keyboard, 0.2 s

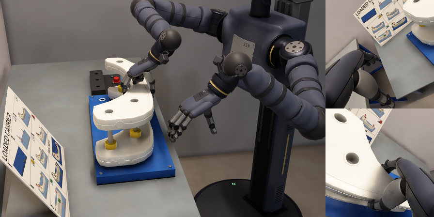R -76 708 1420, 0 100 1, -100 0 2, 70, tips 15 5 125, 24 92 125, 6 87 125, -10 43 56, -22 42 51. L 86 647 1067, 0 100 0, 98 0 18, 96, tips 15 12 123, 21 -106 124, 4 -106 125, -13 -107 122, -28 -104 102. Base. Camera 903, 0 47 88, 100 -1 0

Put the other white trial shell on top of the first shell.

R> d1 f2 s1 x15
